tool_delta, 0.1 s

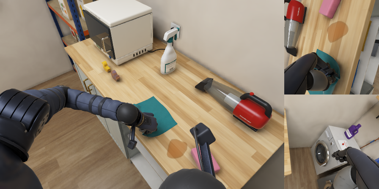R 143 399 39, 0 100 0, 99 0 -15, 96, tips 15 -12 123, 21 106 124, 4 106 125, -13 107 122, -28 104 102. L -28 709 447, -27 91 31, -96 -24 -12, 0, tips 14 -48 123, 22 -53 126, 4 -53 126, -12 -47 122, -27 -49 110. Camera 1651, -4 73 69, 100 5 0

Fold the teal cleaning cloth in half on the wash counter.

R500500500 L508514508506493501500t505471483i496523489m501512494r500500500l500500500
